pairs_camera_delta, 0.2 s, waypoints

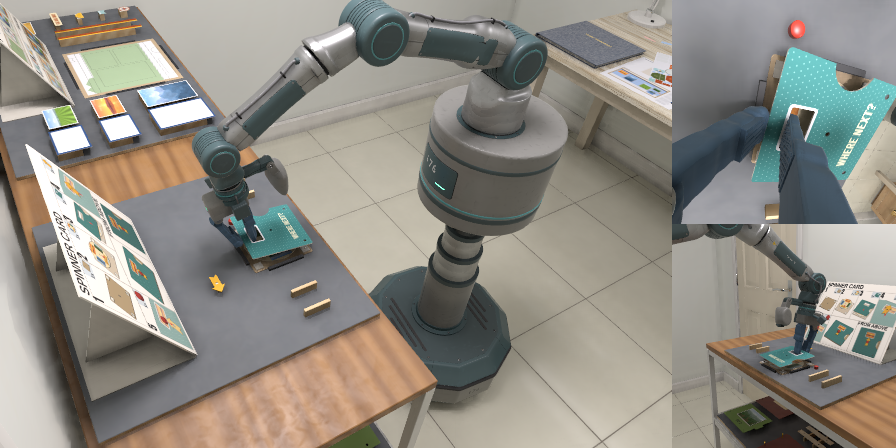R -194 26 1240, 13 65 75, 87 -43 22, 18. Base. Camera 933, 7 -73 -68

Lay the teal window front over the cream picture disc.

position x=+1 y=+12 z=+1 rotation rx=+0.1 ry=-2.4 rz=-2.0 grip=-4 | base forward=+0 left=+0 turn_left=+0.0
